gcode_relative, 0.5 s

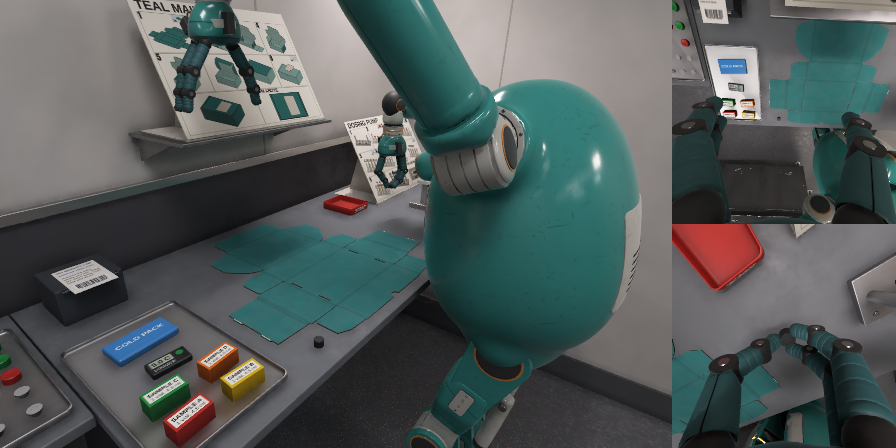R 399 -210 113, 0 -1 -100, -47 -88 1, 5, tips 0 -11 144, 12 14 146, -12 9 146. L 396 378 397, 1 0 -100, 0 -100 0, 126, tips 0 75 145, 12 -74 147, -12 -74 147. Base. Camera -205 815 461, 58 -72 -38, -78 -62 0

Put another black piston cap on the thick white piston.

T1 G91 G1 X-19.5 Y-103.1 Z34.0 A0.1 B-0.2 C-32.7 S0.0
T1 M100 (middle) 0.0 -1.1 -0.6
